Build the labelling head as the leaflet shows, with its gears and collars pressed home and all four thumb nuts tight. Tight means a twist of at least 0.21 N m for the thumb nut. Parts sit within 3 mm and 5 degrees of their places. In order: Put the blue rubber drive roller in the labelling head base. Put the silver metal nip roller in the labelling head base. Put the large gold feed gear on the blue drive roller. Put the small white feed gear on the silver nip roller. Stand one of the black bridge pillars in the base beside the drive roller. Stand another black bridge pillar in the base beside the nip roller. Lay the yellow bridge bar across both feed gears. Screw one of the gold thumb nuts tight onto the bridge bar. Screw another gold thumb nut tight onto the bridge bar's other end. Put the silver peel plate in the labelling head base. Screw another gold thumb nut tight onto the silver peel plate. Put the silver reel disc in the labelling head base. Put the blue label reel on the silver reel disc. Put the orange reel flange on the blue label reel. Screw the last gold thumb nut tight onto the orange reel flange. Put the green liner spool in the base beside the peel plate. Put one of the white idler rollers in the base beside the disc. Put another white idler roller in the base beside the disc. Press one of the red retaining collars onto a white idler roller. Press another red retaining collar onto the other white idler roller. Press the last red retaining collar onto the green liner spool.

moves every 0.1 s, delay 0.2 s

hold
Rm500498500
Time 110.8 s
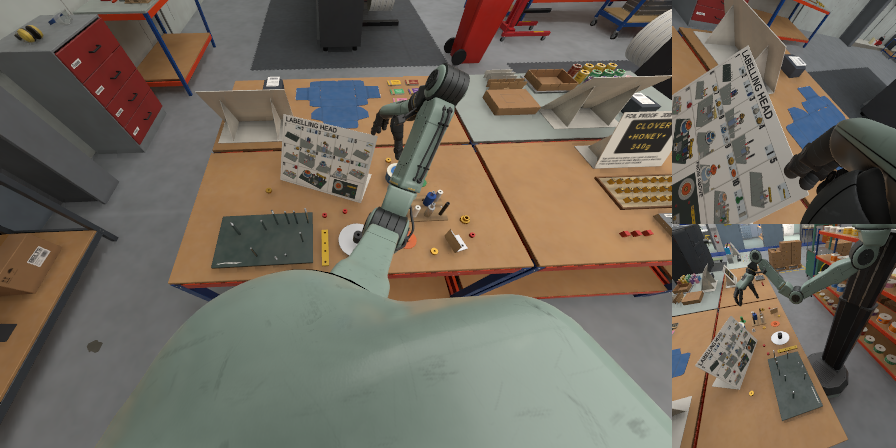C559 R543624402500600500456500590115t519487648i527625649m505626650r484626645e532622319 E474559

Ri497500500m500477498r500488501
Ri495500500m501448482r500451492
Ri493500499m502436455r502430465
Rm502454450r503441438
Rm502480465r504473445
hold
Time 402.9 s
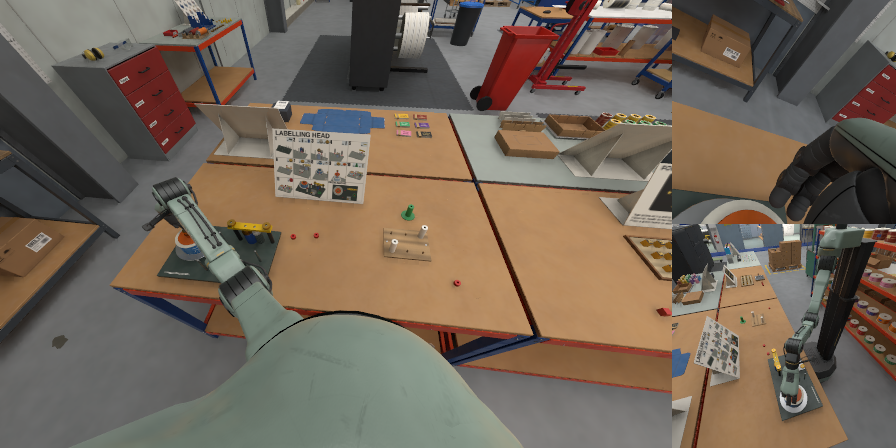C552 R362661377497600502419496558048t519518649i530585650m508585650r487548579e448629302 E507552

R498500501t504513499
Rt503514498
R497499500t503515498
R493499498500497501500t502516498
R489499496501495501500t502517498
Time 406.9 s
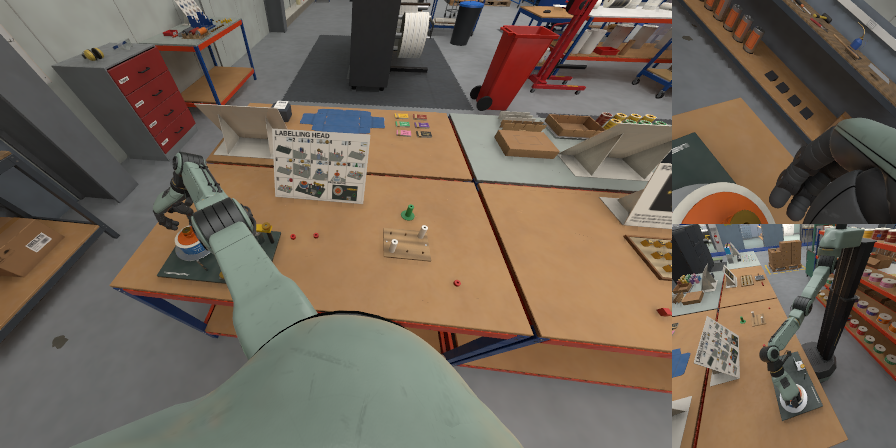C552 R362661379497600500402497479038t519528649i530585650m508585650r487548579e443592323 E507552

R506501492500496499500
hold
R501501499499500499500
hold
hold
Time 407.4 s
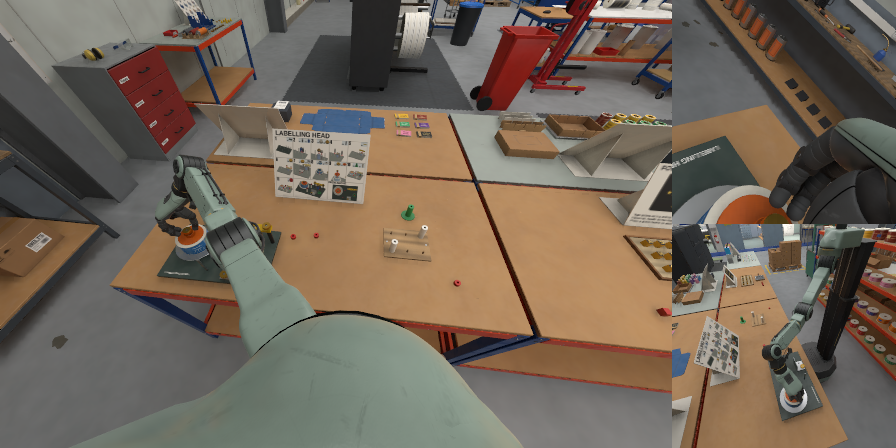C552 R365662374499600500404499471038t519528649i530585650m508585650r487548579e445604320 E507552

hold
Rt500503500i500496500m500497500
Rt500505500i500494500m500495500
Rt500505500i500494500
Rt500504500i500494500m500495500
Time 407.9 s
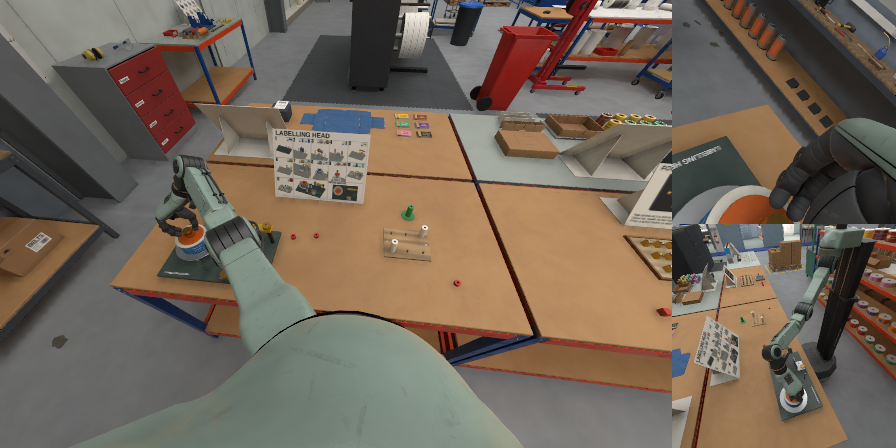C552 R365662374500600500404500471035t519529649i530583650m508583650r487548579e445603320 E507552

Rt500504500i500494500m500495500
Rt500499500i500494500m500495500
Ri500499499m500495500
Rt500506498i500496498m500498499
Rt502520495i499491497m499494497r500501497
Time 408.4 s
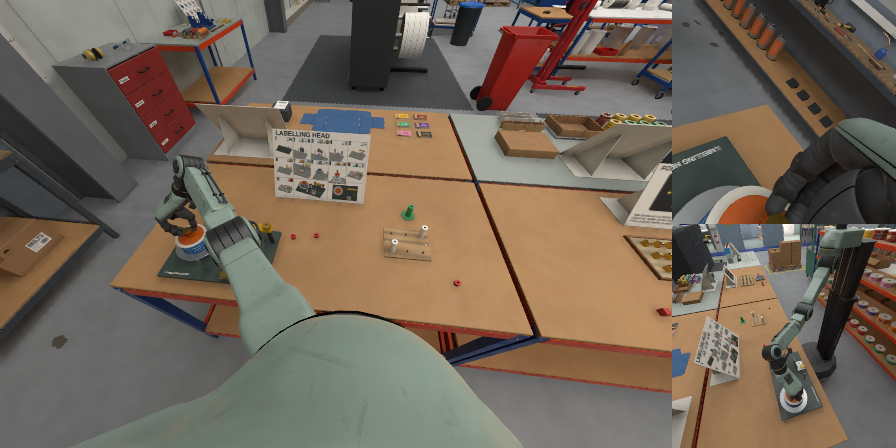C552 R365662374500600500404500471025t519532649i531576651m508576650r487548579e445603320 E507552

Rt503527492i498487496m499491495r500500496
R500499500500503500500t502525493
R500499500500510500500i498487496m500490496r500500497
R500499500500516500500t503524492r500500497
R500499500500518500500t504526492i498486496m500489496r500500497
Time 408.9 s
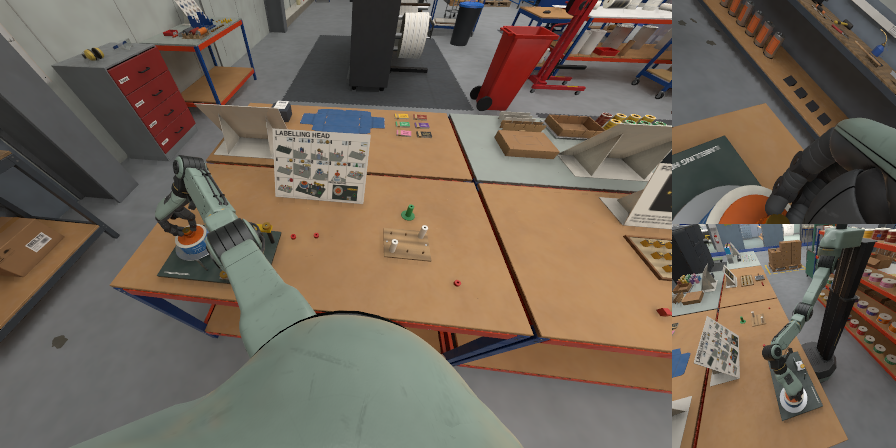C552 R365662374500600500403500475021t519535648i531575650m508576649r487548576e446605319 E507552

R500499500500519500500t505524492i498488496r500501497
R500499500501524500500t505523493r500501497
R500500500501531500500r500501497
R500500500500534500500t507523492r500501497
R500499500500534500500t508525492i497488496
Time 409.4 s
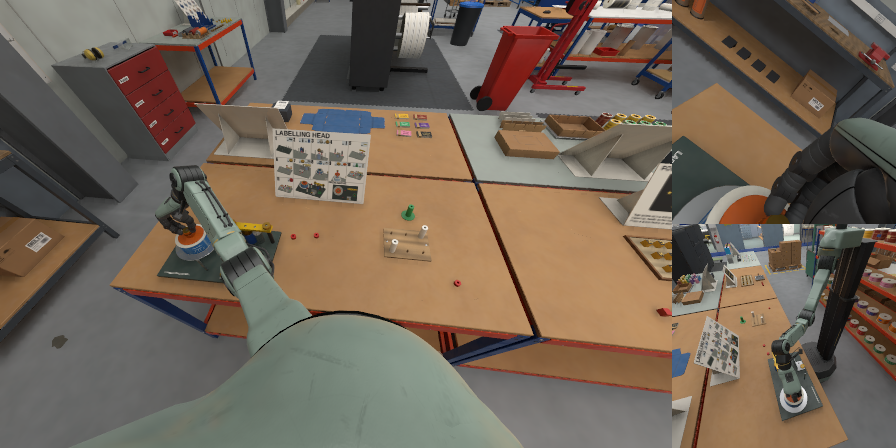C552 R365662374500600500401500516020t517535648i532574650m509576650r487549571e449621311 E507552

R500499500501535500500t509527491i497487496m499487495r500501498
R500500501501535500500t509525492i497488496m499488495r500502499
R500499501500535499500t510528490i497486495m499487494
R500499501500535499500t511531488i496485494m498485493
R500499501500535499500t512533488i496484494m498484493
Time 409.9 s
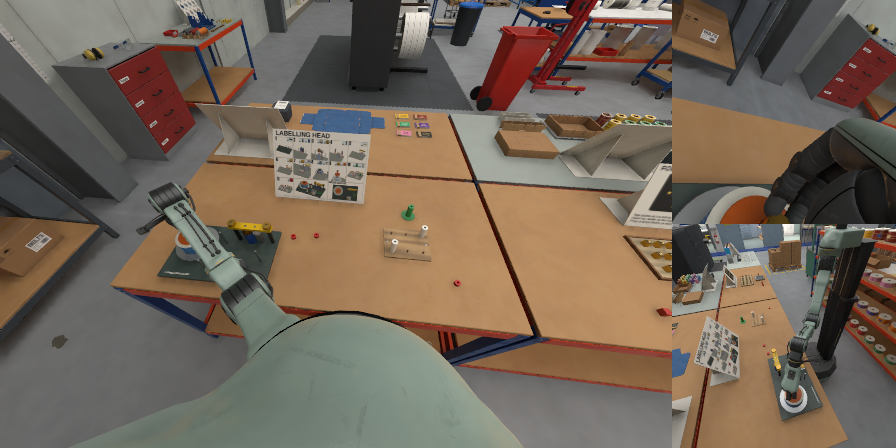C552 R365662374499600500432499573020t515536648i532573650m509576650r487552568e449632299 E507552

R501499501500534499500t514533488m499484493
R501499501501532499500t516533488
R503499501501531499500
R504499501500531499500i497488495m499481491
R505499501500531499500t503530488i497487496m498477491
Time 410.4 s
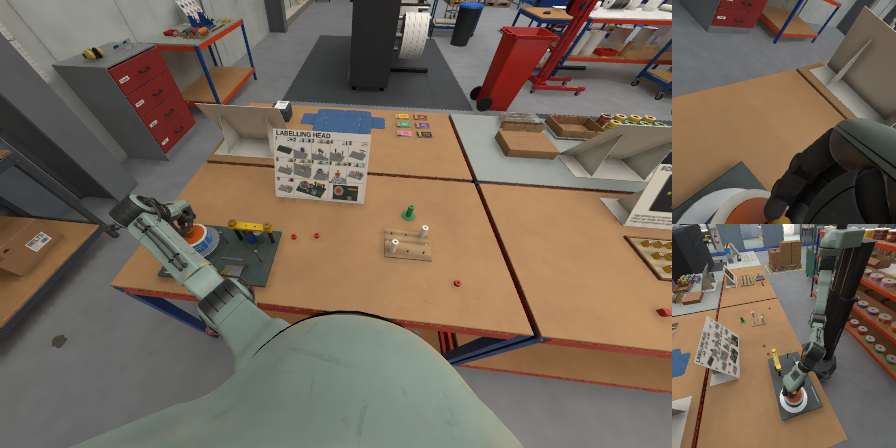C552 R365662374499600501488499599018t520537648i531570649m508578650r487552568e441628294 E507552

R507499499499530499500t493522491i498488496m499481493
R508500496499522499500m499483493
Ri499487495m500484493
Rt491517492i498487495m499483493
Ri498486495
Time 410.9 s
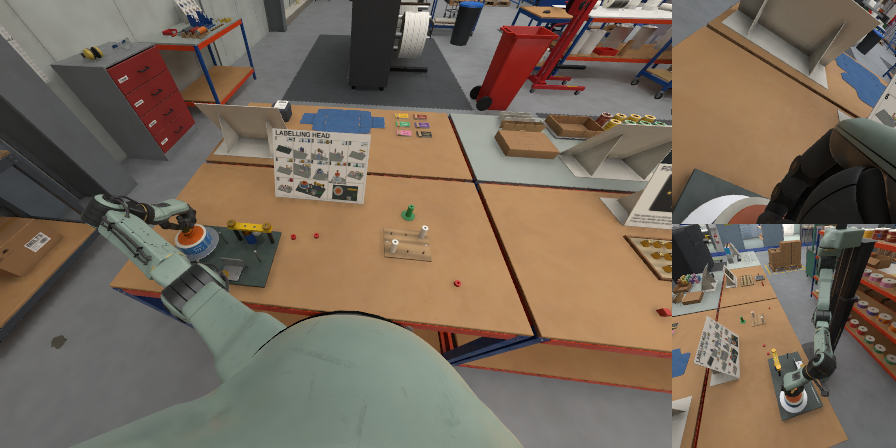C552 R364661375499600502536499593000t533553644i530566648m508573649r487552568e430613295 E507552

R502498499500500500500t491518492m498482493
hold
Rt492520491i497485494
Rt493518492i497485494
Rm499488494
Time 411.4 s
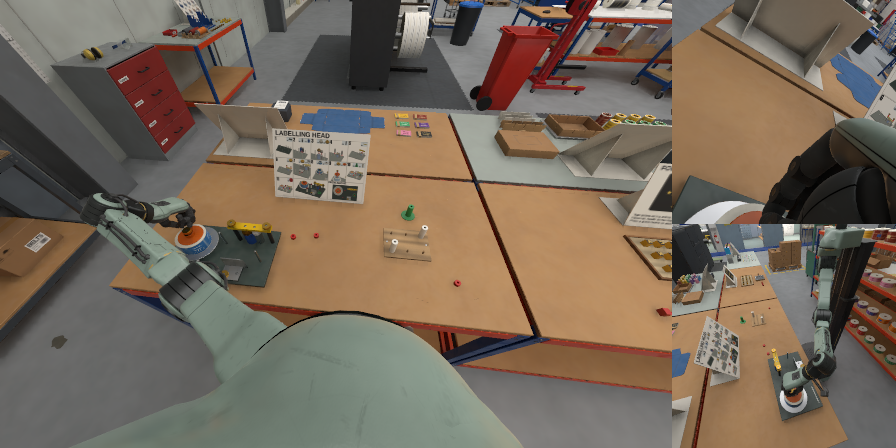C552 R364660376498600503536498593000t529554644i531566649m508567648r487552568e429612296 E507552

Rt495518491
R500499499500500500500i496484493
hold
hold
Rt496519491i497482493m499494497
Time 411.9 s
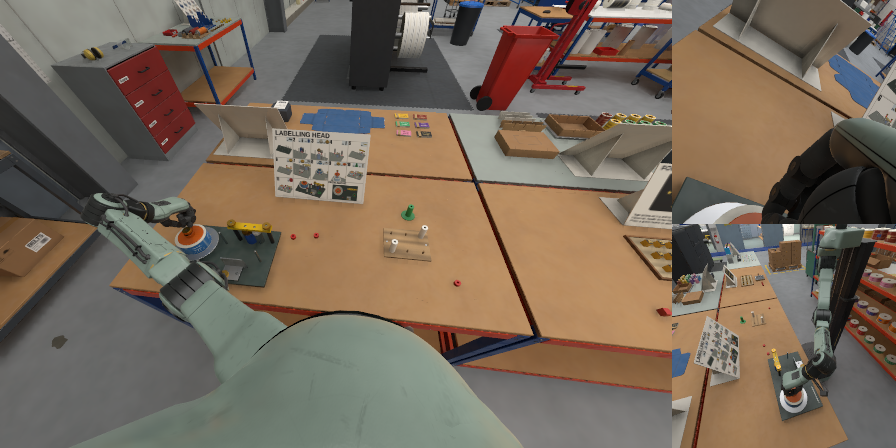C552 R365660377498600504537497593000t528555644i531567650m508564648r487552568e429612296 E507552

Rm500499500
R501501501
R502501501t496520491i496481493m500499501
Rm500499500
Rt496517492i495483493m500501500r500499500
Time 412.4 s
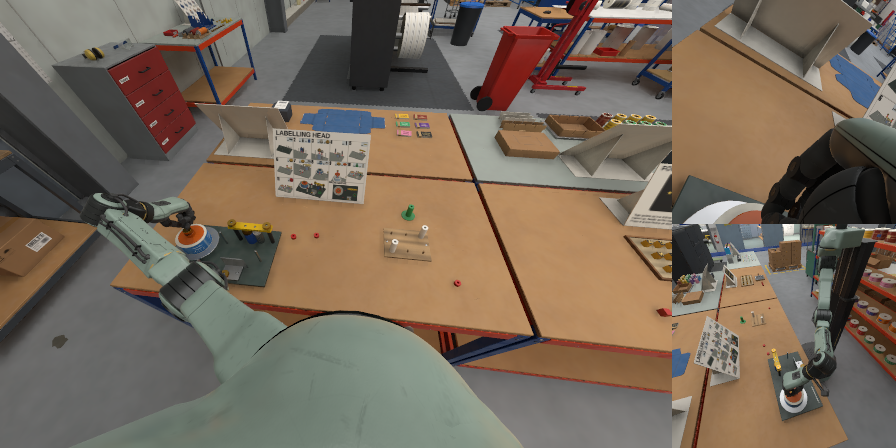C552 R364660377498600503537497593000t528556644i532567650m507554643r487552568e429612296 E507552

Rt496499500i497495497m501512504r500498504
Rt496478504i498510499m501524506r500497509
R500500500t496471505r500500509
Rt497473504i501511500m500516503r500499507
Rt498479503i500510501m500510502r500499504
